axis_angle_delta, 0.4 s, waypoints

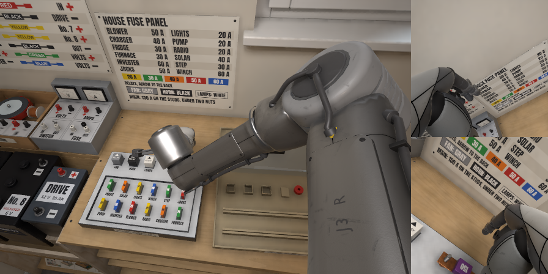R 698 -86 104, 4 -1 -100, 100 -7 5, 74, tips 9 -10 133, 17 113 134, 6 46 82, -11 43 71. L 688 70 619, 0 0 -100, -100 0 0, 104, tips 9 10 133, 25 -112 135, 7 -113 135, -11 -113 131. Base. Camera 257 -187 711, 65 4 -76, 2 -100 -3

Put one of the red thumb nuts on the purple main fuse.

right position: -0.1 -0.6 0.1; rotation: 0.15 0.74 -0.66 0.7; gripper: 7.2; thumb: 0.0 0.2 0.1; index: -0.1 -0.2 0.1; middle: 0.0 0.1 -0.2; ring: 0.0 0.0 -0.1
left position: 0.0 0.0 0.0
base: 0.0 0.0 0.0
